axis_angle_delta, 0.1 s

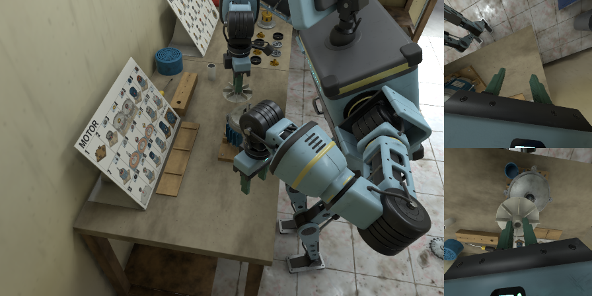R 394 -18 249, 0 0 -100, -9 100 0, 20. L 394 348 231, 0 0 -100, 77 64 0, 52. Base. Camera 521 858 927, -6 -67 -74, -100 8 1

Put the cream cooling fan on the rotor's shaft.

right position: -0.6 3.2 -0.1; rotation: 0.95 -0.28 -0.15 0.4; gripper: 0.0
left position: 0.0 0.0 -0.1; rotation: -0.44 0.85 -0.27 0.1
base: 0.0 0.0 0.0
